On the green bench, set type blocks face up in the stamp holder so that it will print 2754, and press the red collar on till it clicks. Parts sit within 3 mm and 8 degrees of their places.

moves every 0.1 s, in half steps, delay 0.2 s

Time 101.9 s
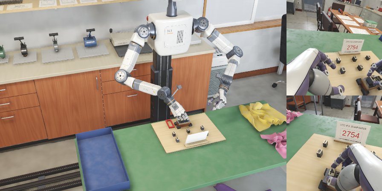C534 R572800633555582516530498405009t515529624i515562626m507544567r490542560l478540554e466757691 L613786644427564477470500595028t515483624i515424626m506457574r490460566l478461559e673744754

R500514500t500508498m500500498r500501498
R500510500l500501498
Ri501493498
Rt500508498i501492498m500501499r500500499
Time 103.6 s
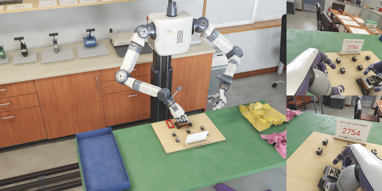C534 R572803633555582516530498405056t515498625i515595626m507544570r490540561l478540556e467758691 L613786643427564477470500595028t515483624i515424626m506457574r490460566l478461559e673744754

Rm500500503l501499502
Rr500500502
Rm500500501
Rr500501501
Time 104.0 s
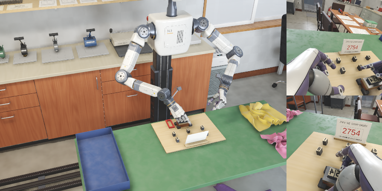C534 R572803633555582516530498405071t515488623i515604624m507544574r490539565l479539559e467758691 L613786643427564477470500595028t515483624i515424626m506457574r490460566l478461559e673744754

Rr500501501
Rr500501501
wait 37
R489490500
R472478500501502498500
R444476500502504494500
R419482503505504493500
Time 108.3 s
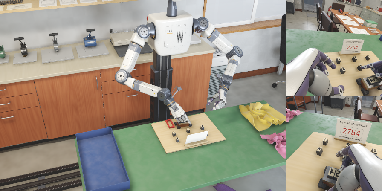C534 R571801633555582516530498405071t515488623i515604624m507544574r490540566l479539559e465756692 L613786643427564477470500595028t515483624i515424626m506457574r490460566l478461559e673744754

R405492502505504491500
R400502503504504491500
R411510502503504493500
R425514501503504493500
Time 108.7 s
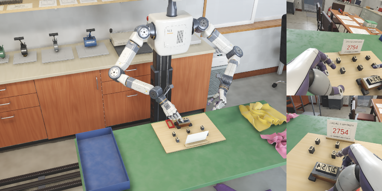C534 R553799633560578516527499404071t515488623i515604624m507544574r490540566l479539559e449749696 L613786644427564477470500595028t515483624i515424626m506457574r490460566l478461559e673744754

R446518501502504494500
R466520500
R485516501503502499500
hold
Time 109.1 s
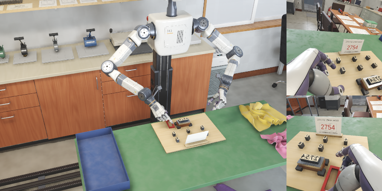C534 R541801633563576515524499403071t515488623i515604624m507544574r490540566l479539559e442743699 L613786644427564477470500595028t515483624i515424626m506457574r490460566l478461559e673744754

hold
hold
hold
hold
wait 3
